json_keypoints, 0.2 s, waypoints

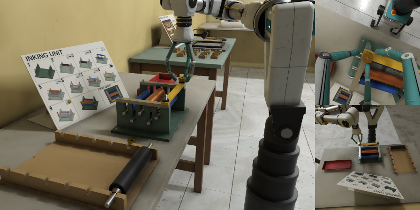R 360 -216 155, 0 0 -100, 21 98 0, 43, tips 0 -28 199, 24 14 199, -24 14 199. Camera 179 836 457, 24 -90 -37, -97 -26 0
{"arm": {"points": [359.9, -215.8, 274.6, 353.4, -246.7, 154.5, 366.6, -184.7, 154.6], "thumb": [0.0, -28.2, 199.5], "index": [24.3, 14.4, 199.4], "middle": [-23.9, 14.0, 199.5]}}

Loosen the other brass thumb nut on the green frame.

{"arm": {"points": [360.4, -215.3, 274.4, 354.6, -243.2, 154.4, 366.4, -186.8, 154.5], "thumb": [0.0, -24.2, 199.5], "index": [21.3, 11.9, 199.4], "middle": [-20.9, 11.5, 199.5]}}
